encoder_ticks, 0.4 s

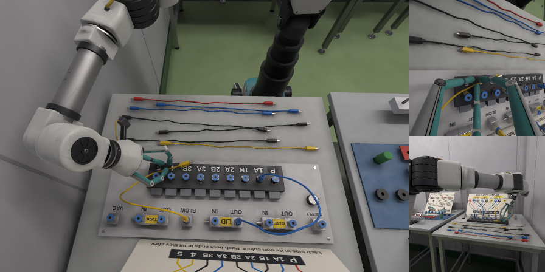R joints 87 60 -94 42 -66 97 101, 559 -497 42, -16 39 -90, 52 81 26, 12, tips 0 -13 200, 10 6 199, -11 6 199. Torso joints 308. Base. Camera 762 -381 654, -43 0 -90, 3 100 -1
3035,2734,979,2524,1294,3153,3196,12,0,-13,200,10,6,199,-11,6,199,308,0,0,2048

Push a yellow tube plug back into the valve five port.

3000,2787,1007,2584,1350,3112,3238,12,0,-13,199,10,6,199,-11,6,199,308,0,0,2048
